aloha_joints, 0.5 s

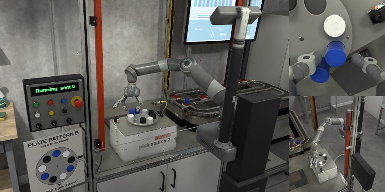R joints -7 60 44 59 -65 88 -34, 689 330 1034, 0 0 -100, 58 81 0, 55, tips 0 -40 176, 30 124 157, 0 38 178, -30 124 157. Torso joints 839. Base. Camera -949 1052 1833, 83 -42 -36, -44 -90 3
[-0.123, 1.051, 0.776, 1.038, -1.135, 1.534, -0.598, 0.36, 0.000, -0.040, 0.176, 0.030, 0.124, 0.157, 0.000, 0.038, 0.178, -0.030, 0.124, 0.157, 0.839, 0.000, 0.000, 0.000]

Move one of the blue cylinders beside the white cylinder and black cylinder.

[-0.119, 1.060, 0.773, 1.051, -1.132, 1.510, -0.583, 0.36, 0.000, -0.040, 0.176, 0.030, 0.125, 0.156, 0.000, 0.038, 0.178, -0.030, 0.124, 0.157, 0.839, 0.000, 0.000, 0.000]
